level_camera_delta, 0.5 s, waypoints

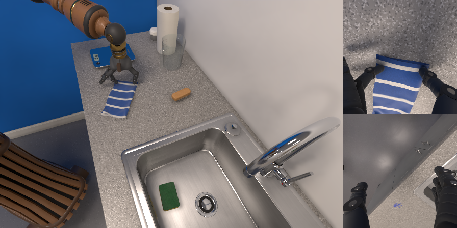R -149 371 -204, 0 100 0, 35 0 94, 126, tips 0 -75 145, 23 74 147, 0 74 147, -23 74 147. L -188 579 620, -1 100 -1, 100 1 3, 68, tips 0 47 144, 23 -101 131, 0 -39 146, -23 -102 129. Camera 1507, 5 80 60, 100 -6 0

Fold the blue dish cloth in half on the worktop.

R501500499500500500500 L495503498500500500464t500484499i500506505m500522496r500507505
